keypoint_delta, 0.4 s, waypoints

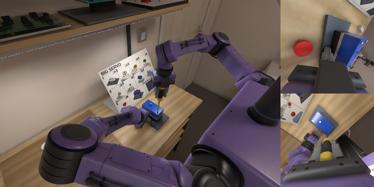R 99 425 454, 0 100 0, 99 0 16, 30. L 49 634 459, 42 77 48, 52 -64 57, 0. Base. Camera 1523, 0 68 73, 100 -1 0

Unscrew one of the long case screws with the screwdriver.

R501503501537500469461500531 L500504501502497501497503496 B500500500
